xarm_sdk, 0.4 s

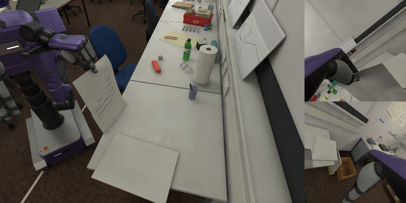R 661 52 435, 0 0 -100, 100 0 0, 168, tips 26 -18 216, 37 182 218, 7 183 219, -22 184 213, -49 181 180. L 597 432 398, 31 37 -87, -56 -67 -49, 0, tips 22 -66 219, 29 -89 220, 11 -79 109, -17 -75 98, -39 -73 89. Camera 1433 297 977, -58 36 -73, 53 85 0
right.set_servo_cartesian([661.0, 51.7, 434.8, 179.9, 0.1, 90.0])
right.set_gripper_position(850)
right.move_thumb(26.2, -18.4, 216.2)
right.move_index(36.9, 182.3, 218.3)
right.move_middle(6.9, 183.1, 219.3)
right.move_ring(-21.9, 183.8, 212.8)
right.move_little(-49.1, 180.7, 180.0)
left.set_servo_cartesian([596.8, 431.7, 398.5, -150.8, 0.2, -40.1])
left.set_gripper_position(0)
left.move_thumb(22.0, -66.3, 218.9)
left.move_index(29.5, -89.1, 219.6)
left.move_middle(11.2, -78.8, 109.3)
left.move_ring(-17.3, -74.9, 98.0)
left.move_little(-38.6, -73.1, 89.1)

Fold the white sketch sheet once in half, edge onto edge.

left.set_gripper_position(1)
left.move_thumb(27.2, -78.7, 214.6)
left.move_index(30.7, -80.8, 216.9)
left.move_middle(11.2, -78.8, 109.2)
left.move_ring(-18.1, -75.0, 97.7)
left.move_little(-38.1, -73.0, 89.4)
